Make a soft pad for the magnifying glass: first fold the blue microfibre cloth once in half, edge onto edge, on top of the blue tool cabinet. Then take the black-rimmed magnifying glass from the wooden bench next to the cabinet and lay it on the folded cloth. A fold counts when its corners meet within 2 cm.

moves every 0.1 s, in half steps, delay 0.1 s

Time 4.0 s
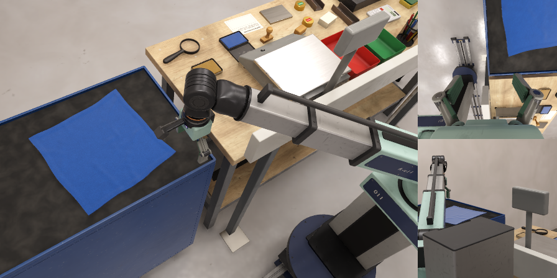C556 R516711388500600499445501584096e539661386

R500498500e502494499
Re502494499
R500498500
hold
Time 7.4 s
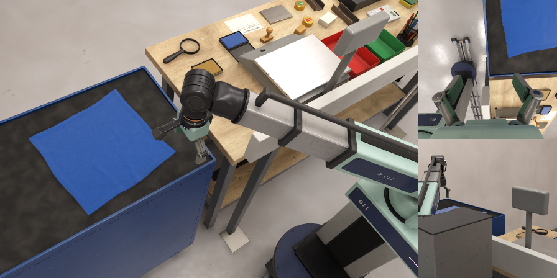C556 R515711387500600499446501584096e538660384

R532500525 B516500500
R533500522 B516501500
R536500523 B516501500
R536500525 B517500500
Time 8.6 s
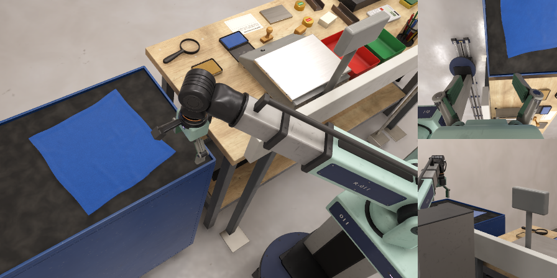C556 R514711387500600499446501584096e537661381

R536500525 B518501500
R539498526 B518500500
R538500528 B518500500
R537500526 B518501500
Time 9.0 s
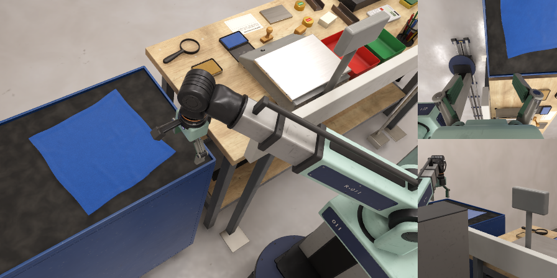C556 R514711387500600499446501584096e536661380

R538500524 B518501500
R537500526 B518500500
R537502526 B518500500
R536500525 B517501500
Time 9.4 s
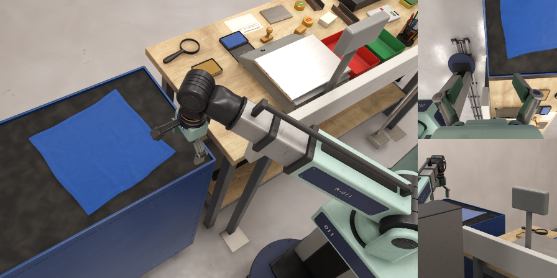C556 R513711387500600498446501584096e536661379

R538500524 B517501500
R536500525 B517500500
R535500525 B517500499
R534500524 B517501499
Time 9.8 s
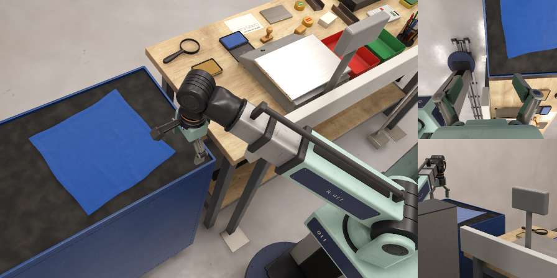C556 R513711387500600499446501584096e535661378

R536500523 B516501500
R533500522 B516500500
R533500522 B515500500
R531500523 B515501500
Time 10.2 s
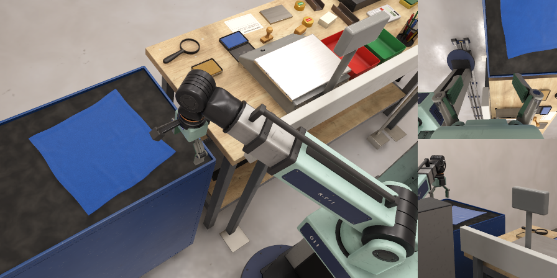C556 R513711387500600499446501584096e535662377

R532500520 B515501500
R530500521 B514500500
R528500522 B514500500
R529500519 B513500500
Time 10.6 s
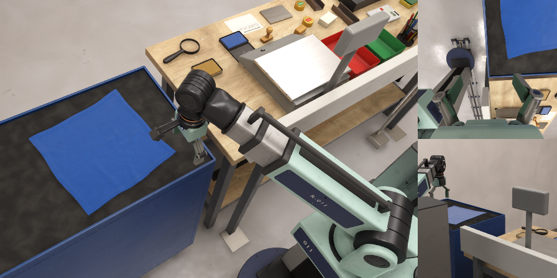C556 R513711387500600499446501584096e534662376

R528500517 B513500500
R527500518 B512501500
R526500516 B512501500
R525500515 B511500500
